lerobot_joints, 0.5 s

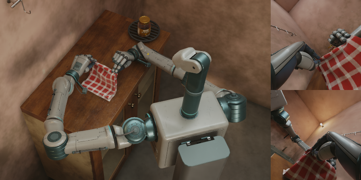R joints 63 -6 121 33 17 -116 -59, 479 181 1011, -55 79 -28, -21 20 96, 0, tips 16 43 122, 22 56 121, 7 53 125, -8 29 64, -17 31 56. L joints 120 92 48 107 22 -34 -103, 561 272 1014, 57 -54 -62, -45 43 -78, 0, tips 18 -43 122, 23 -57 122, 6 -51 123, -8 -29 64, -17 -31 56. Torso joints 778. Camera -656 421 2358, 59 -18 -79, -27 -96 1
{"right_j1.pos": 63.3, "right_j2.pos": -6.3, "right_j3.pos": 121.2, "right_j4.pos": 33.4, "right_j5.pos": 16.6, "right_j6.pos": -115.8, "right_j7.pos": -58.8, "right_grip.pos": 0, "right_thumb_x.pos": 16.0, "right_thumb_y.pos": 43.1, "right_thumb_z.pos": 121.6, "right_index_x.pos": 22.5, "right_index_y.pos": 56.4, "right_index_z.pos": 121.3, "right_middle_x.pos": 6.7, "right_middle_y.pos": 53.4, "right_middle_z.pos": 124.6, "right_ring_x.pos": -7.8, "right_ring_y.pos": 28.6, "right_ring_z.pos": 64.3, "right_little_x.pos": -16.9, "right_little_y.pos": 30.9, "right_little_z.pos": 56.4, "left_j1.pos": 120.2, "left_j2.pos": 91.7, "left_j3.pos": 47.5, "left_j4.pos": 107.3, "left_j5.pos": 22.3, "left_j6.pos": -33.8, "left_j7.pos": -102.9, "left_grip.pos": 0, "left_thumb_x.pos": 17.6, "left_thumb_y.pos": -42.9, "left_thumb_z.pos": 122.4, "left_index_x.pos": 23.4, "left_index_y.pos": -57.3, "left_index_z.pos": 121.8, "left_middle_x.pos": 6.0, "left_middle_y.pos": -51.3, "left_middle_z.pos": 123.5, "left_ring_x.pos": -7.9, "left_ring_y.pos": -28.8, "left_ring_z.pos": 63.8, "left_little_x.pos": -16.8, "left_little_y.pos": -30.7, "left_little_z.pos": 56.3, "t1.pos": 777.6}

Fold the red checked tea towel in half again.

{"right_j1.pos": 65.1, "right_j2.pos": -7.1, "right_j3.pos": 120.7, "right_j4.pos": 28.9, "right_j5.pos": 17.2, "right_j6.pos": -120.0, "right_j7.pos": -57.8, "right_grip.pos": 0, "right_thumb_x.pos": 18.7, "right_thumb_y.pos": 68.9, "right_thumb_z.pos": 108.0, "right_index_x.pos": 21.4, "right_index_y.pos": 48.5, "right_index_z.pos": 118.6, "right_middle_x.pos": 4.7, "right_middle_y.pos": 35.8, "right_middle_z.pos": 114.9, "right_ring_x.pos": -8.2, "right_ring_y.pos": 29.2, "right_ring_z.pos": 63.1, "right_little_x.pos": -15.8, "right_little_y.pos": 31.0, "right_little_z.pos": 57.2, "left_j1.pos": 119.4, "left_j2.pos": 88.6, "left_j3.pos": 46.5, "left_j4.pos": 106.3, "left_j5.pos": 25.2, "left_j6.pos": -32.4, "left_j7.pos": -105.9, "left_grip.pos": 0, "left_thumb_x.pos": 19.2, "left_thumb_y.pos": -70.7, "left_thumb_z.pos": 107.1, "left_index_x.pos": 21.2, "left_index_y.pos": -47.1, "left_index_z.pos": 118.7, "left_middle_x.pos": 4.3, "left_middle_y.pos": -36.1, "left_middle_z.pos": 114.8, "left_ring_x.pos": -8.7, "left_ring_y.pos": -29.4, "left_ring_z.pos": 63.1, "left_little_x.pos": -16.3, "left_little_y.pos": -30.9, "left_little_z.pos": 57.3, "t1.pos": 777.6}
